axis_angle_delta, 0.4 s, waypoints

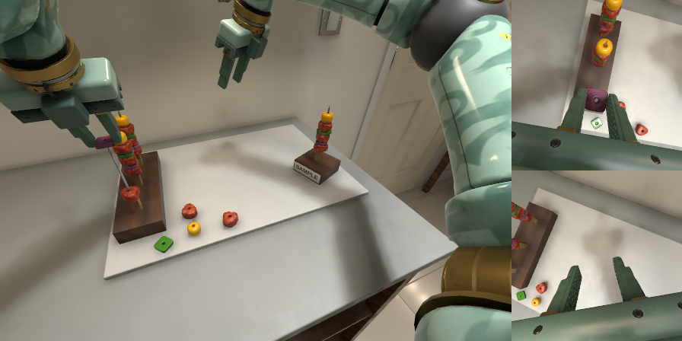R 645 -326 250, 40 15 -90, 34 -94 0, 44. L 586 -44 223, 41 -12 -90, -27 -96 0, 27. Base. Head -37 39. Camera 190 -53 401, 62 -47 -62, -61 -80 0

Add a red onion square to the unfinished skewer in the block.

right position: 0.0 0.0 0.1
left position: 0.2 -0.1 -4.1; rotation: -0.33 -0.93 0.16 0.3; gripper: 2.3
